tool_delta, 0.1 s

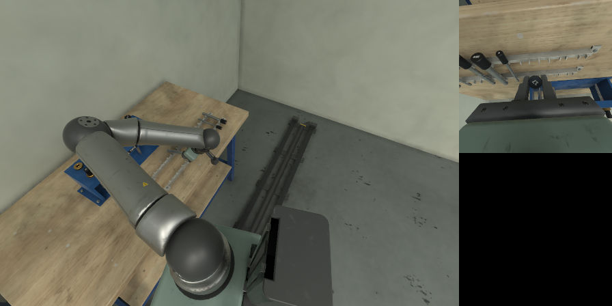R -191 744 551, -53 79 29, -48 0 -88, 24. Base. Camera 827, 0 80 60, 100 0 0

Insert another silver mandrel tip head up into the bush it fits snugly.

R464504476500515505476 B500500500
